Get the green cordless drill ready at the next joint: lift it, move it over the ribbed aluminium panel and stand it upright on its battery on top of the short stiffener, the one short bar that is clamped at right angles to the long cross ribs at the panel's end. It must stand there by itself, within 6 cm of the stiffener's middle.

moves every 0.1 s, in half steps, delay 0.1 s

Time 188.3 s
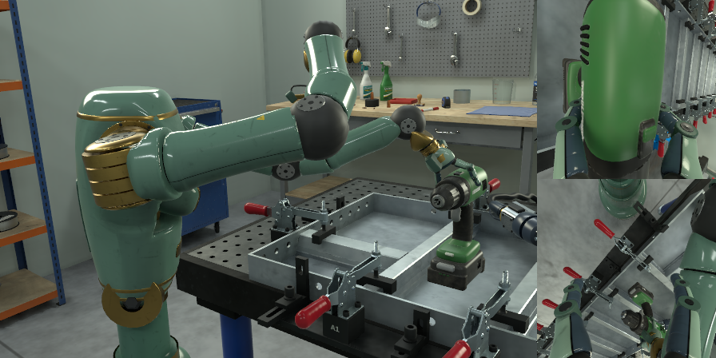C515 R525543479499600500492500600083t500450596i500549597e514527423 L594571497564577491562443447059t500529597i500459599e507556512

hold
L493492499
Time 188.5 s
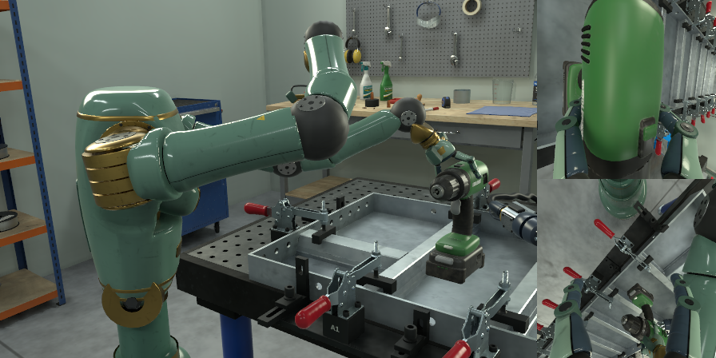C515 R525543479499600500492500600083t500450596i500549597e514527423 L594569497564577491562443447059t500529597i500459599e507555512

hold
L490492503
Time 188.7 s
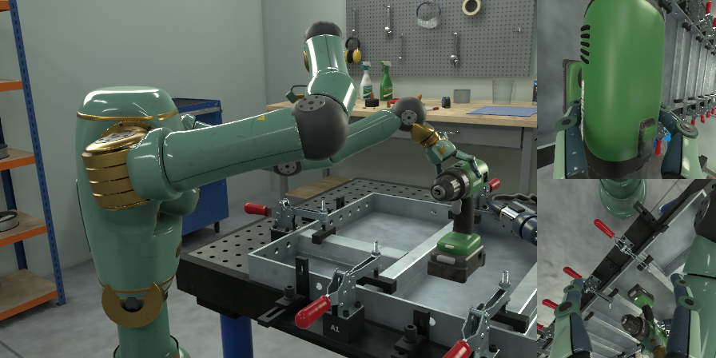C515 R525543479499600500492500600083t500450596i500549597e514527423 L594569497564577491562442447059t500529597i500459599e507556512

L481490511500494500500
L474488520500486500500
